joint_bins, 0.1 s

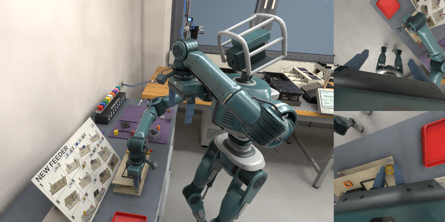R joints 70 6 -80 63 -111 88 -87, 524 -1 82, 0 0 -100, 60 80 0, 23. L joints 118 27 -76 89 -63 116 -109, 403 105 476, 0 0 -100, 0 -100 0, 110. Torso joints 454. Base. Camera 721 656 824, -39 -79 -48, -91 41 5

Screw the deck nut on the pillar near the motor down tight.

128 128 128 128 128 128 128 30 128 128 128 128 128 128 128 255 128 128 128 128
